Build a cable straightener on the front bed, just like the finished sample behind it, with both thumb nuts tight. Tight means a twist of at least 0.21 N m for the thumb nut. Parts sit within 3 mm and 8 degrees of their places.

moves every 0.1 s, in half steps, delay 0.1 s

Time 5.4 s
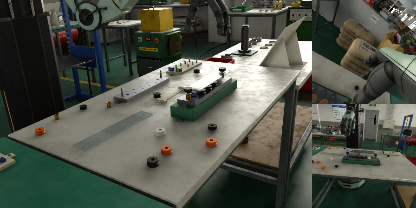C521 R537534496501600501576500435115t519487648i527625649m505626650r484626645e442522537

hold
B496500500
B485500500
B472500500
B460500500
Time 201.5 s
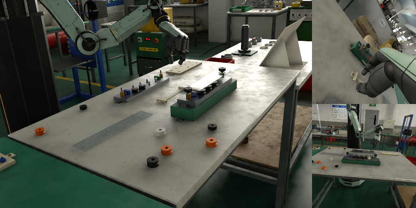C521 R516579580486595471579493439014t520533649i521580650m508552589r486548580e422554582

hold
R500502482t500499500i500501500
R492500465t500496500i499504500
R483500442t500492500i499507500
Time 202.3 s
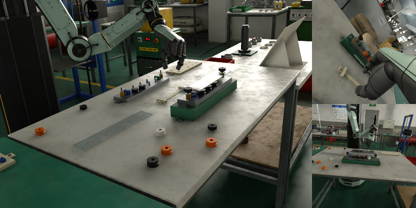C521 R510579560486595471579493440027t519524649i520588650m508553589r486548580e415558575

R466500413498498500500
R466500413
R466502413498498500500
R466502413
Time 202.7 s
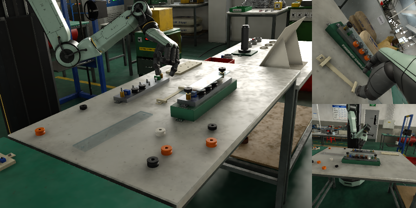C521 R503580540487595471580493441028t519524649i520589650m508553589r486548580e406561568

R466502415498498500500
R470502415
R472502411498498500500
R479502408
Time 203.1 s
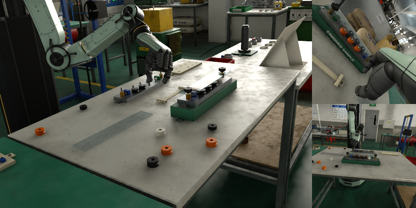C521 R496580521487595470581493442028t519524649i520589650m508553589r486548580e399563563

R485506405
R487504407498498500500
R488502409
R491502406
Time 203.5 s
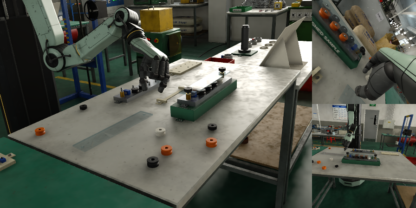C521 R492581500487594470582493444028t519524649i520589650m508553589r486548580e398563559

R493506404500498500500
R491506404
R491506406498498498500
R495506408
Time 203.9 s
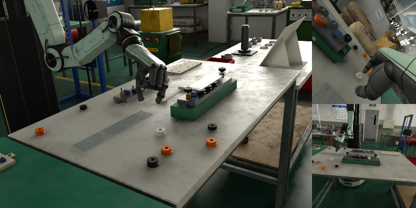C521 R490582478487595470583494445028t519524649i520589650m508553589r486548580e402561552

R499506407498498500500
R506508409
R510510410498498498500
R512512410498498498500
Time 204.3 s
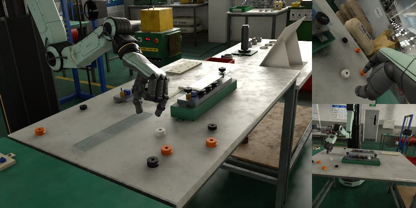C521 R490584457487594469584494446028t519524649i520589650m508553589r486548580e407558542

R512512410498498500500
R512512410
R512512410500498498500
R509516416
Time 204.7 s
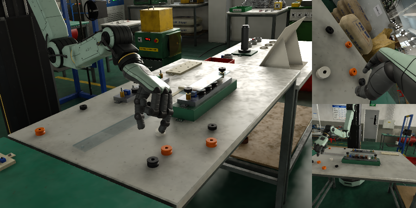C521 R492587437487594469585494447028t519524649i520589650m508553589r486548580e413552530

R506518427498498498500
R502524445
R500526466
R500522484
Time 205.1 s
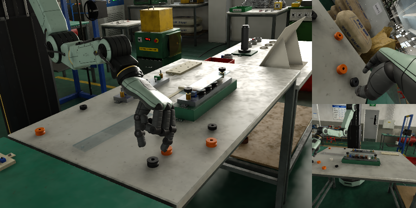C521 R493592422488594469585493448028t519524649i520589650m508553589r486548580e417546519

R502518498
hold
R502502502500498500500
hold
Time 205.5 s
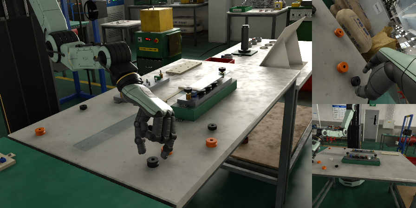C521 R493595421489594468585493448028t519524649i520589650m508553589r486548580e417545518

hold
R498512500
R498522498
R498526498
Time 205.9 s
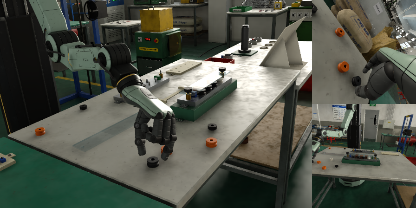C521 R493597421489594469585493449028t519524649i520589650m508553589r486548580e417545518

R498524498
R498516500
hold
hold
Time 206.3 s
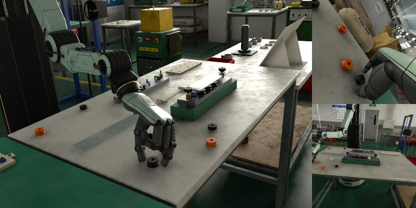C521 R492600420489594468585493449027t519524649i520589650m508553589r486548580e417545518

Rt501505500i500495500
Rt500507500i500493500
Rt501507500i501493500
Rt501506500i501493500m499500501
Rt501505500i501493500
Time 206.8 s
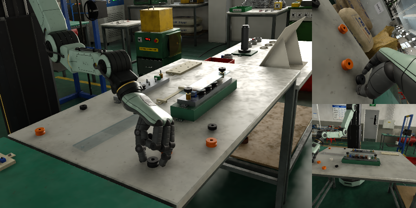C521 R492600420489594468585493449020t518529649i520583651m508553589r486548580e417545518

Rt501505500i500493500
Rt501506500i500493500
Rt501504499i500495499
Rt502512497i502488496m500500497r500501498
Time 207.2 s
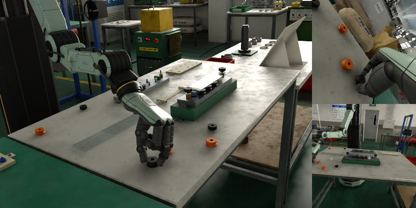C521 R492600420489594468585493449014t518531649i520577651m508552590r486548580e417545518

Rt503520494i503481493m501500496r500500496
Rt503523494i503480493
Rt503524493i503480493m500500496r500500496
Rt503522494m500500496r500500497
